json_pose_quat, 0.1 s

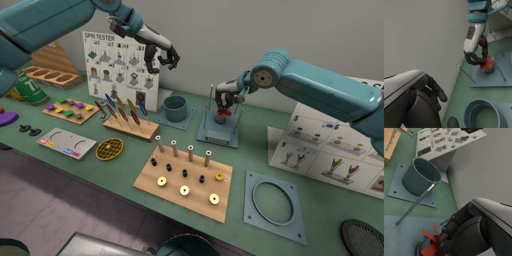R 625 -21 90, 4 -1 -100, 71 70 2, 0, tips 15 40 122, 21 44 120, 1 66 127. L 625 201 213, 0 0 -100, -68 73 0, 19, tips 17 -23 106, 17 -71 107, 6 -44 74. Base. Head 12 49. Camera 214 16 424, 64 13 -76, 21 -98 0
{"right": {"position": [0.625, -0.021, 0.090], "rotation": [0.022, 0.385, 0.923, 0.003], "gripper": 0.000, "thumb": [0.015, 0.040, 0.122], "index": [0.021, 0.044, 0.120], "middle": [0.001, 0.066, 0.127]}, "left": {"position": [0.625, 0.201, 0.213], "rotation": [0.000, 0.364, -0.931, 0.002], "gripper": 0.019, "thumb": [0.017, -0.023, 0.106], "index": [0.017, -0.071, 0.107], "middle": [0.006, -0.044, 0.074]}, "base": [0.000, 0.000, 0.000], "head": [0.207, 0.858]}

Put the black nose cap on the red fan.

{"right": {"position": [0.624, -0.020, 0.097], "rotation": [0.021, 0.385, 0.923, 0.004], "gripper": 0.009, "thumb": [0.015, 0.033, 0.123], "index": [0.022, 0.053, 0.122], "middle": [0.001, 0.069, 0.126]}, "left": {"position": [0.625, 0.201, 0.212], "gripper": 0.020, "thumb": [0.016, -0.023, 0.106]}}
